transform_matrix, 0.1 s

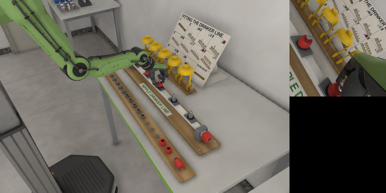R 564 -220 99, 3 -21 -98, 99 15 0, 20, tips 15 23 124, 15 71 125, 6 44 74, -10 41 66. Base. Camera -48 -939 786, 45 63 -63, 78 -62 -7
matrix: -0.151 0.988 0.030 0.564 0.965 0.154 -0.212 -0.220 -0.214 -0.003 -0.977 0.099; gripper: 0.020; thumb: 0.015 0.023 0.124; index: 0.015 0.071 0.125; middle: 0.006 0.044 0.074; ring: -0.010 0.041 0.066
base: 0.000 0.000 0.000

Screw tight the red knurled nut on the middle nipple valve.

matrix: -0.260 0.962 0.083 0.564 0.917 0.273 -0.291 -0.220 -0.303 0.000 -0.953 0.099; gripper: 0.019; index: 0.015 0.070 0.125; middle: 0.006 0.043 0.074
